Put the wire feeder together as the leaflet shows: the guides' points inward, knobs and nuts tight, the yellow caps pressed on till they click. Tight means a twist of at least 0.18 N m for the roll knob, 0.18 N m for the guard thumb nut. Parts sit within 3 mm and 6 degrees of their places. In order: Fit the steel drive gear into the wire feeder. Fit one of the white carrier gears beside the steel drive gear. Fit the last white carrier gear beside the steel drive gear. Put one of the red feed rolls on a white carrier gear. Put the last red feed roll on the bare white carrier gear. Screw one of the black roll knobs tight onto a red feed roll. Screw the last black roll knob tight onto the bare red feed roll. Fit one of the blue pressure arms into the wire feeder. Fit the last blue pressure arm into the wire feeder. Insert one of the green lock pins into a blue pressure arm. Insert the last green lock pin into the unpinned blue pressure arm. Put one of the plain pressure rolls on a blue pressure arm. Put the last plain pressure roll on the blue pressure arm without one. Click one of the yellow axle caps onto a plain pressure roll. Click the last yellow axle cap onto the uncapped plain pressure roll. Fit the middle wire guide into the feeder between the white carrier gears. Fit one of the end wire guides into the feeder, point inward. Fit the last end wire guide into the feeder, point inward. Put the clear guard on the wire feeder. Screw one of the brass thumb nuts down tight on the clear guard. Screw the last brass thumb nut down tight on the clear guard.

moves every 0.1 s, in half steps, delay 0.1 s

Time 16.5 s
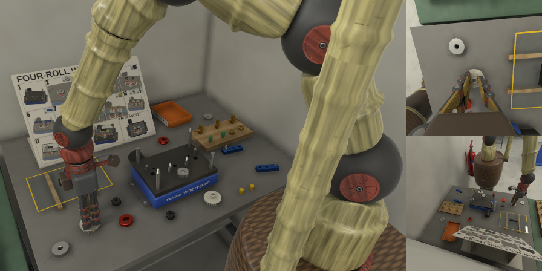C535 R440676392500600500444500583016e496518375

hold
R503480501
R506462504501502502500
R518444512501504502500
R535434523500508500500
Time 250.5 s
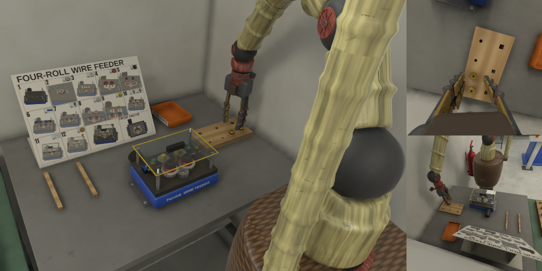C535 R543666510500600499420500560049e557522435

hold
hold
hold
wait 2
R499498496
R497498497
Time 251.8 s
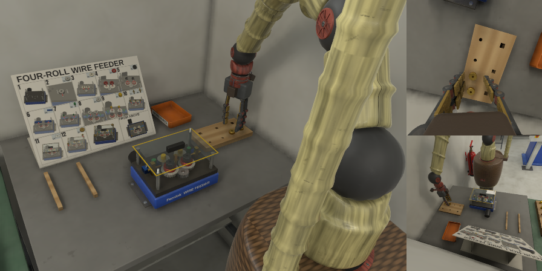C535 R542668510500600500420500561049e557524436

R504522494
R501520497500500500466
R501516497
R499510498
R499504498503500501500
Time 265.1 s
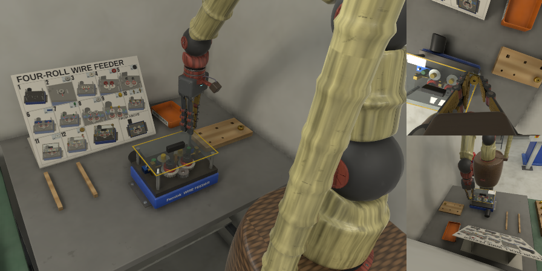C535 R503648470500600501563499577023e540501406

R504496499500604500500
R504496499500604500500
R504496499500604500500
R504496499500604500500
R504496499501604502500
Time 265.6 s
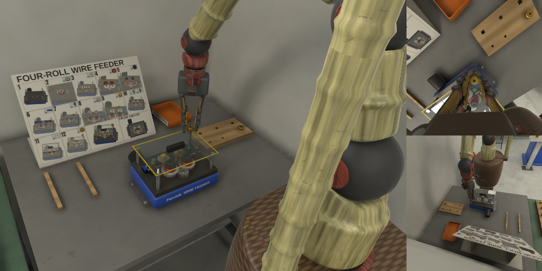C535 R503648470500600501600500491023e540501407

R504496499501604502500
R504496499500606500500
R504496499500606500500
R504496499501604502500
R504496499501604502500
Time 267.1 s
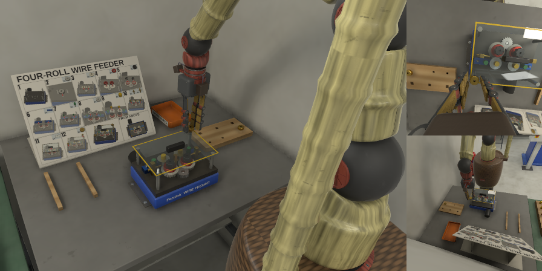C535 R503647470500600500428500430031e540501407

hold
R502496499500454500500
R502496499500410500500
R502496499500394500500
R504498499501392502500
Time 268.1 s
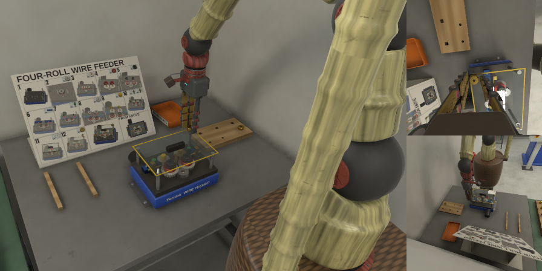C535 R503647470500600501560501420031e540501407

R504496499500392500500
R504496499500392500500
R503496501500392500500
R502498499500392500500
R502498499500392500500
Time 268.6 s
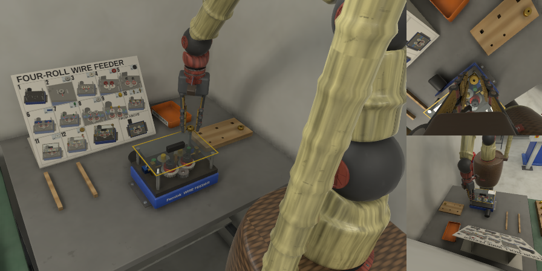C535 R503647470500600500600500508031e540501407

R502496499500392500500
R504496499500392500500
R504496499500392500500
R502498499500392500500
R502496499501392502500
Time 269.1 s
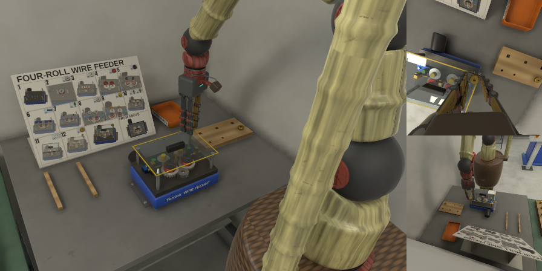C535 R503647470500600500546500589031e540501407

R502496499501392502500
R504496500500392500500
R504498499502392499500
R502498499500392500500
R502496499500392500500
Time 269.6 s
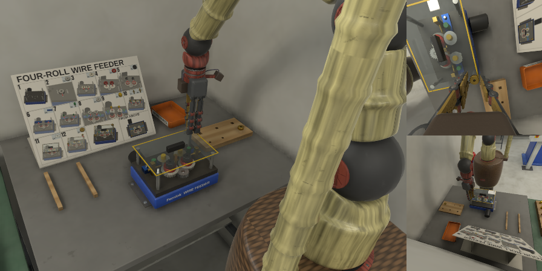C535 R503648470500600501449500586031e540501407

R502496499500392500500
R504496499501392502500
R504496499501392502500
R504498499500398500485
R502498499500424500500
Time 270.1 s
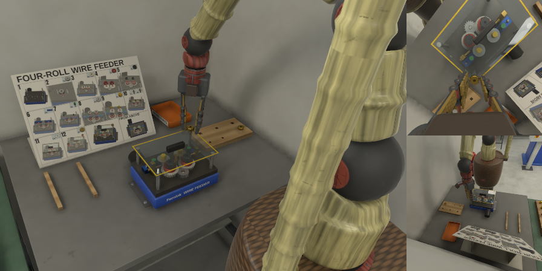C535 R503647470500600500400500503031e540501407

R502498499500452500500
R502498499500476500500
hold
R504496499501508502500
R504496499501522502500
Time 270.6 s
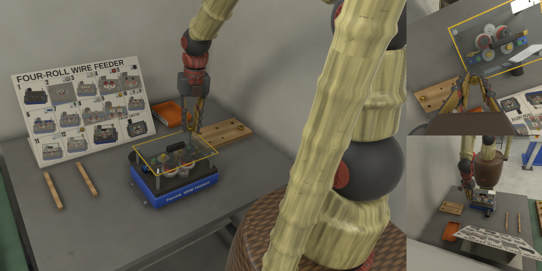C535 R503648470500600500404500472024e540502407

R504496499500556500500
R504496499500588500500
R504496499500602500490
R504496499500604500500
R504496499500604500500
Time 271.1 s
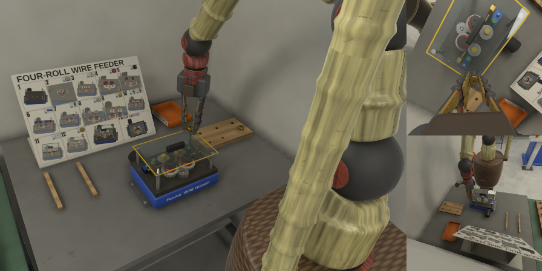C535 R503648470500600501408500538023e540501407

R504496499498604501500
R504496499498604501500
R504494499500604500500
R504494499500604500500
R504494499500604500500
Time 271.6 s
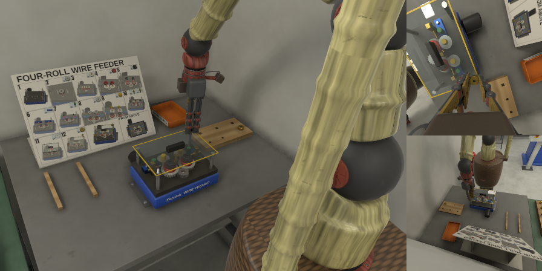C535 R503648470500600501480499598023e540501407

R504494499500604500500
R504494499500604500500
R504494499500606500500
R504494499500606500500
R504494499500604500500
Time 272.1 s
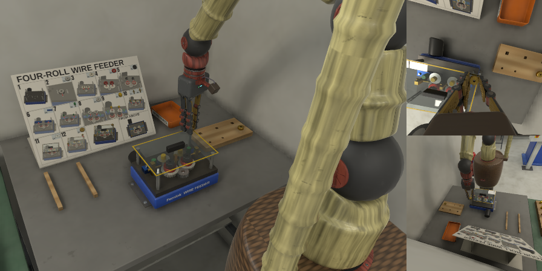C535 R503648470500600501570500571023e540501407

R504494499500604500500
R504494499500604500500
R504494499500604500500
R504494499500604500500
R504494499500604500500
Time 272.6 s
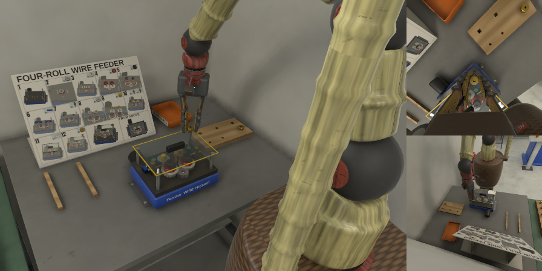C535 R503648470500600500598500482023e540501407

R504494499501604502500
R504494499501604502500
R504494499500606500500
R504494499500606500500
R504494499500604500500
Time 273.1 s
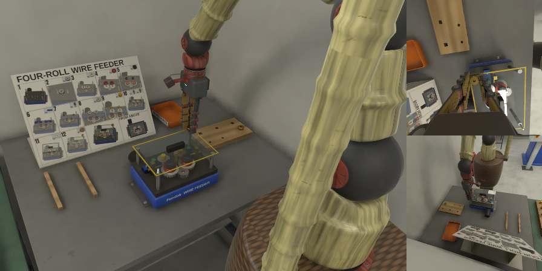C535 R503648470500600501540500408023e540501407

R504494499500604500500
R504494499500604500500
R504494499500602500510
R504494499500588500508
R504494499500570500500
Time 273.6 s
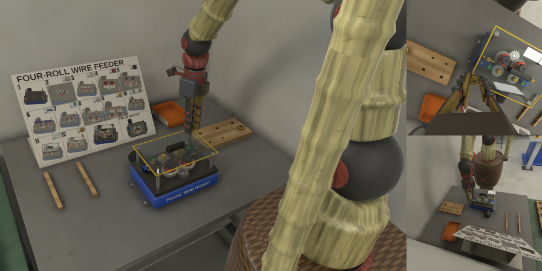C535 R503648470500600500448500414023e540501407

R504494499500540500500
R504494499500514500500
hold
hold
hold
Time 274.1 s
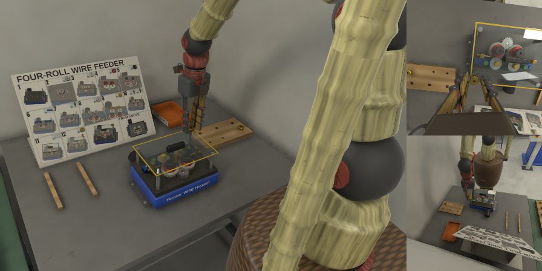C535 R503648470500600500429500430031e540501407

hold
hold
hold
R502496499501456502500
R502496499501410502500
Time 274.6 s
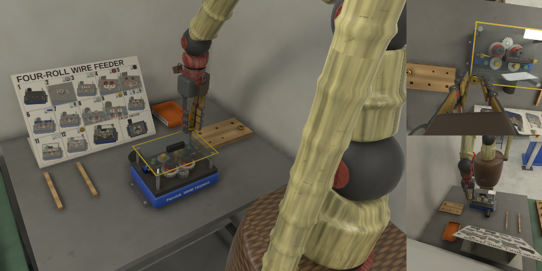C535 R503648470500600500431500427031e540501407

R504496499500392500500
R504496499500392500500
R502496499500392500500
R502498499500392500500
R504498499500392500500
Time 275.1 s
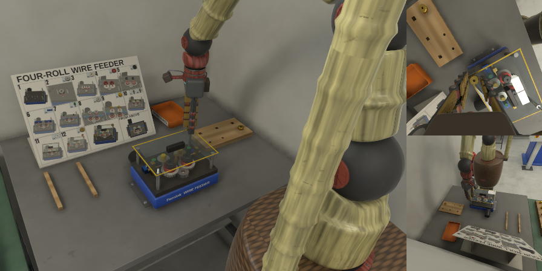C535 R503648470500600501524501403031e540501407

R504496499500392500500
R502496499500392500500
R502496499500392500500
R504496499500392500500
R504496500500392500500
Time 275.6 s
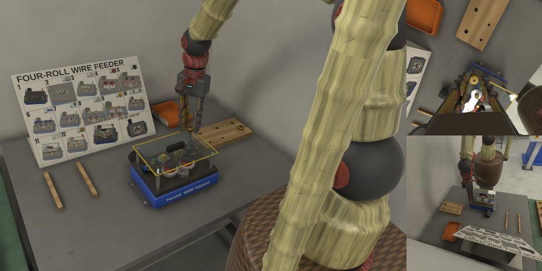C535 R503648470500600500595500469031e540501407

R503498501500392500500
R502498499500392500500
R502496499500392500500
R504496499500392500500
R504496499500392500500
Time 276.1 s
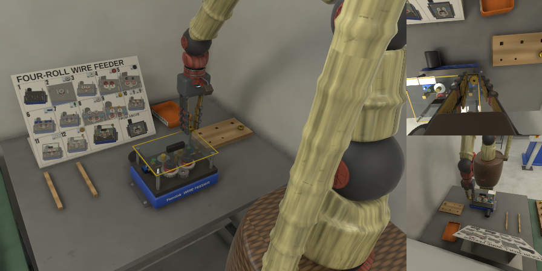C535 R503648470500600500577500564031e540501407

R502498499500392500500
R502498499501392502500
R502496499501394502500
R504496499500394500500
R504496499500392500500
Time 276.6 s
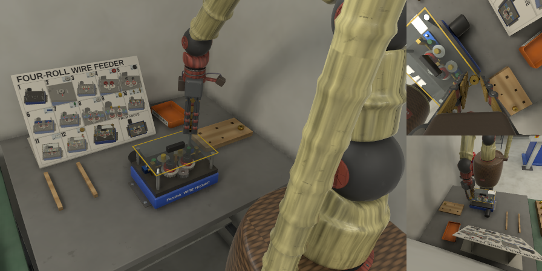C535 R503648470500600500487500599031e540501407

R502498499500392500500
R502496499500392500500
R502496499500392500500
R502496499501392502500
R504498499501392502500
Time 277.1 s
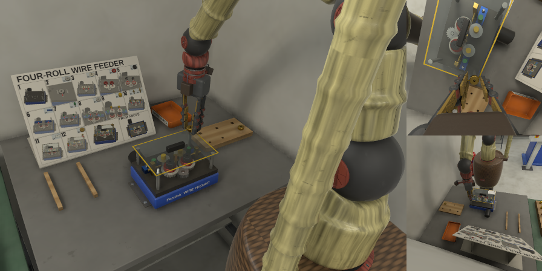C535 R503648470500600500409500542031e540502407

R504498499502396499485
R504496499502422499500
R502496499500452500500
R502498499498478501500
hold
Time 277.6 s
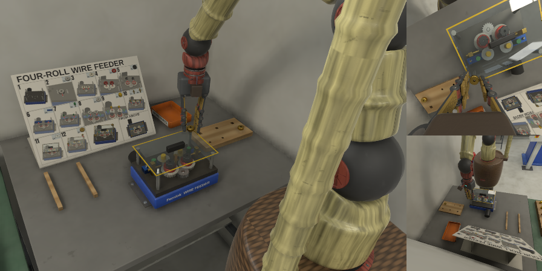C535 R503648470500600501404500472025e540501407

R504498499500506500500
R504498499501522502500
R504498499500556500500
R504498499500588500490
R504498499500602500500
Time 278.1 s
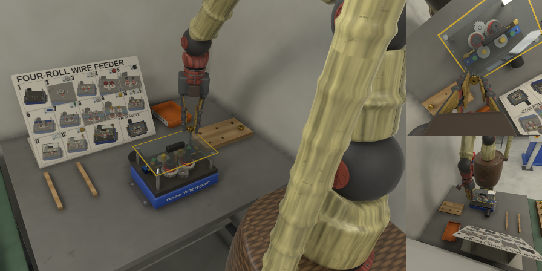C535 R502648470500600500400500500023e540502407

R504498499500604500500
R504498499500604500500
R504498499500604500500
R504498499500604500500
R504498499500604500500
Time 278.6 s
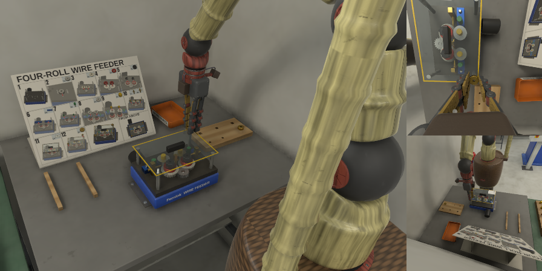C535 R502648470500600501444499583023e540501407

R504498499500604500500
R503498497498604501500
R503498497498604501500
R503498497500606500500
R503498497500606500500
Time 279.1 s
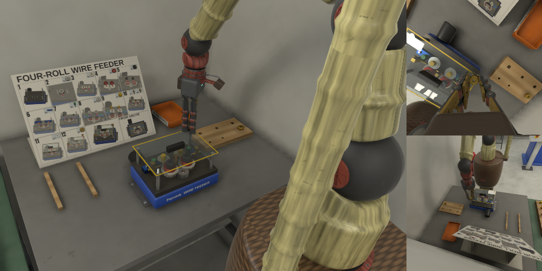C535 R503648470500600501537499593023e540501407

R503496497498604501500
R503496497500604500500
R503496497500604500500
R501496497501604502500
R501496497501604502500
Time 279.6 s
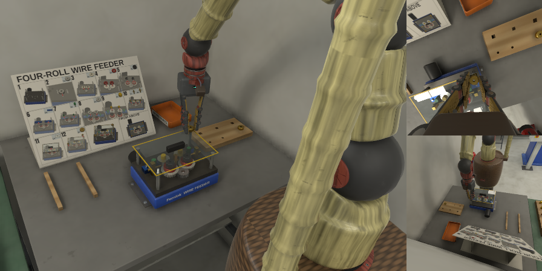C535 R503648470500600501598500521023e540501407

R502496499498604501500
R502496499498604501500
R502496499501606502500
R502496499501606502500
R502496499500604500500
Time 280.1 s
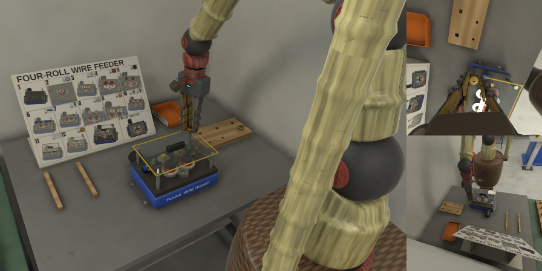C535 R503648470500600500572500431023e540502407

R502496499500604500500
R502496499500604500500
R502496499500604500500
R502496499500604500500
R503496501500602500510
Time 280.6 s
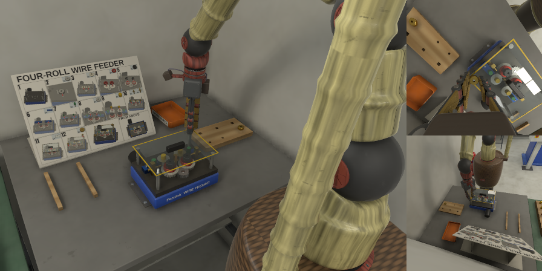C535 R503648470500600500483500401023e540502407

R504496500500588500508
R504496500500570500500
R504496500500540500500
R504496500500514500500
hold
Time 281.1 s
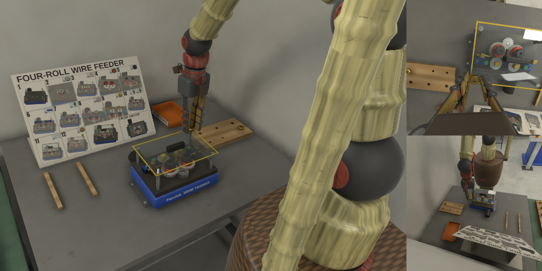C535 R503648470500600500429500430031e540501407

hold
hold
hold
hold
R502496499500454500500
R502496499500410500500
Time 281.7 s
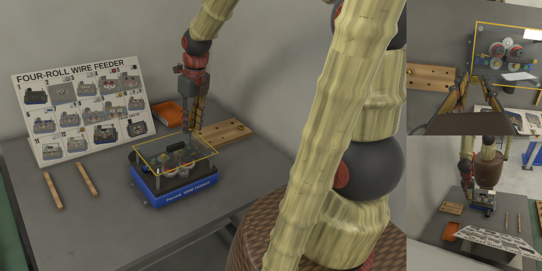C535 R503648470500600500429500430031e540501407

R502498499500392500500
R504498499500392500500
R504496499501392502500
R504496499501392502500
R504496499500390500500
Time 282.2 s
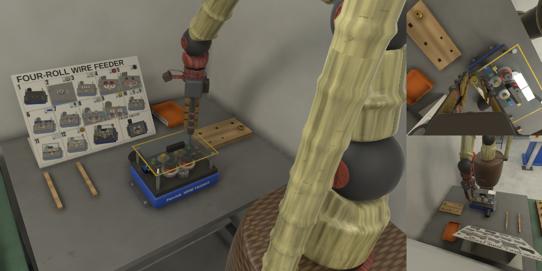C535 R503648470500600500515500401031e540501407

R502496499500390500500
R502496499500392500500
R502498499500392500500
R504498499500390500500
R504496499500390500500
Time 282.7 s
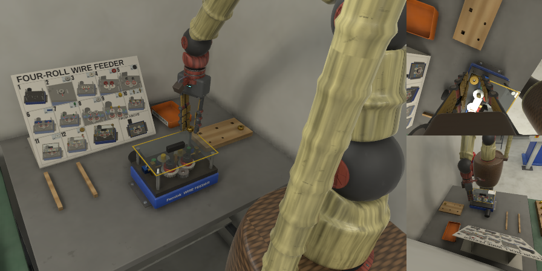C535 R503648470500600500592500461031e540501407

R504496499500392500500
R502496499500392500500
R502498499500392500500
R502498499500390500500
R502496499500390500500
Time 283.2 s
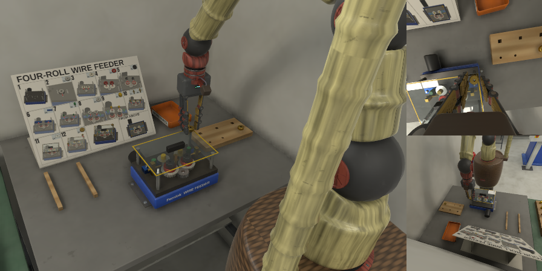C535 R503648470500600500582500558031e540502407

R502496499501392502500
R504496499501392502500
R504498499500392500500
R502496499500390500500
R502496499500390500500
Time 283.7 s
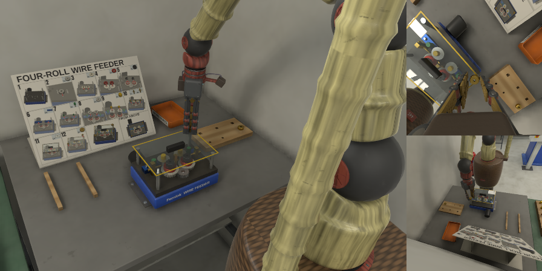C535 R503648470500600500494500600031e540501407

R504496499502392499500
R504498499503396501482
R502498499500422500500
R502498499500452500500
R502498499500476500500
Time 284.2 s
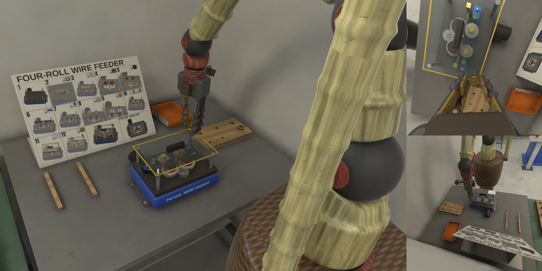C535 R503648470500600501416500555031e540502407

hold
R504496499500508500500
R504496499500524500500
R504496499500554500500
R504496499500584500500
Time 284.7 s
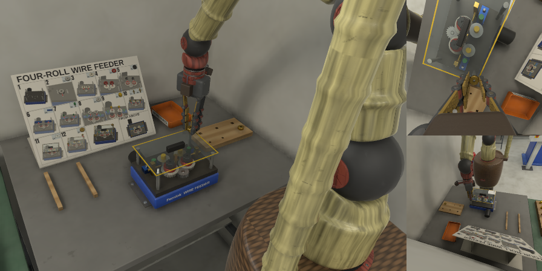C535 R502648470500600501415500552023e540502407

R504496499500600500500
R504496499500602500500
R504496499501602502500
R504496499501602502500
R504496499500602500500
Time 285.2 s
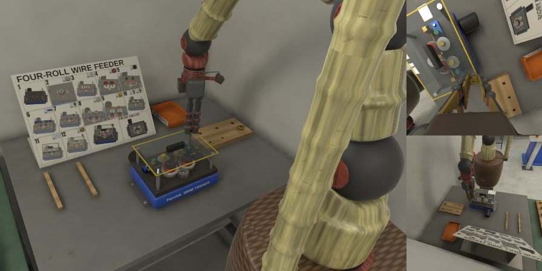C535 R503648470500600501486499599023e540502407

R504496499500602500500
R504496499500604500500
R503496497500604500500
R503496497500602500500
R503496497500602500500
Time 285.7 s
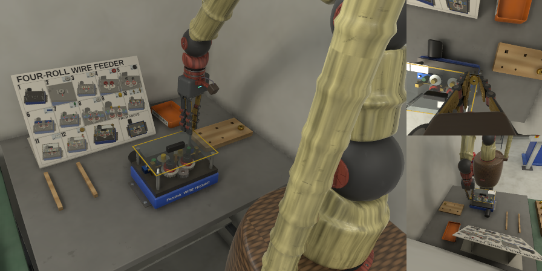C535 R503648470500600501573499568023e540502407

R503496497500602500500
R503496497500602500500
R504496499500602500500
R502496499501602502500
R502496499501594502500
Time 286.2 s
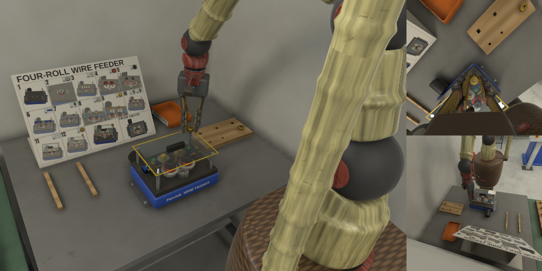C535 R503648470500600501598500481024e540502407

R502496499500580500500
R503496501500558500500
R504496500501540502500
R504496500501522502500
hold
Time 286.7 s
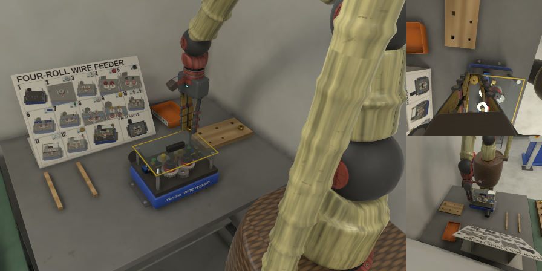C535 R502648470500600500568500426023e540502407

hold
R504496500500504500512
hold
hold
hold
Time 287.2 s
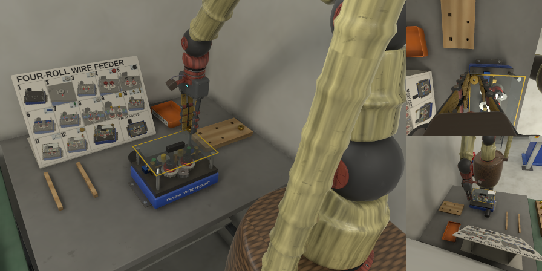C535 R502648470499600500565500424023e540502407

hold
hold
hold
hold
hold
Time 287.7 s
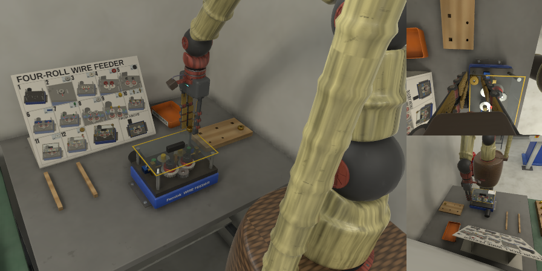C535 R503648470500600500564500423035e540502407

hold
hold
R504480499
R504464500500498500515
R509454505
